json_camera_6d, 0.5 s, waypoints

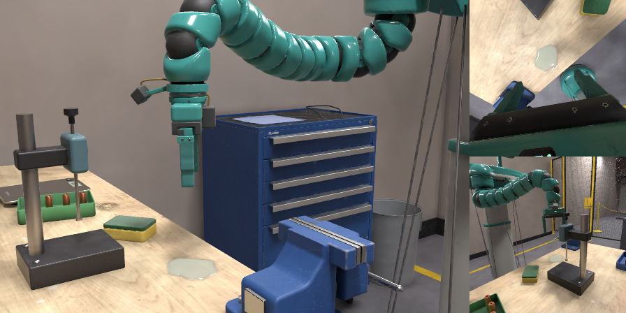R -76 27 864, 1 98 19, -1 -19 98, 100. Camera 371, -1 -98 -20
{"arm": {"position": [-0.076, 0.027, 0.864], "rotation": [-1.000, 0.017, -0.011, -0.014, -0.192, 0.981], "gripper": 0.100}}

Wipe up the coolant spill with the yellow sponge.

{"arm": {"position": [-0.149, 0.042, 0.937], "rotation": [-0.992, -0.012, 0.124, 0.123, -0.200, 0.972], "gripper": 0.097}}
